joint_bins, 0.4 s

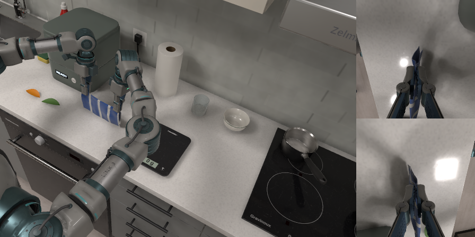R joints 98 9 -88 57 102 -97 -38, 580 -23 114, -14 8 -99, -99 3 15, 3. L joints 98 22 -89 64 100 -100 -48, 587 136 113, -14 -2 -99, 99 -3 -14, 2. Torso joints 351. Base. Camera -93 -518 931, 66 24 -71, 46 -88 14

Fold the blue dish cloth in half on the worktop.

124 149 122 187 123 146 162 12 121 152 128 186 121 142 160 0 129 128 128 128
